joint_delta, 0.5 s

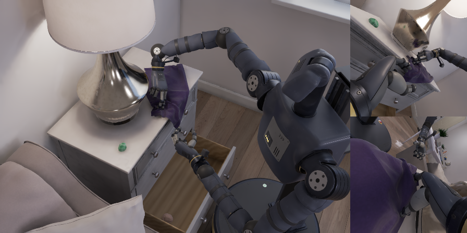R joints 21 88 -36 76 -44 75 49, 424 -533 750, 37 5 -93, -13 99 0, 96, tips 8 -7 124, 20 116 119, 3 102 124, -10 40 66, -22 39 59. L joints 34 2 -80 84 36 3 84, 348 -302 750, -41 -91 -3, -91 41 -7, 44, tips 15 -17 124, 24 -77 125, 6 -76 125, -10 -41 66, -22 -39 60. Torso joints 532. Camera 692 661 2007, -19 -63 -75, -96 28 1

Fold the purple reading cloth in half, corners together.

R504500503497490505504500t500500500i501497502m500498501r500500500l500500500 L500500500500500500500501t500501500m500500500r500501500l500500500
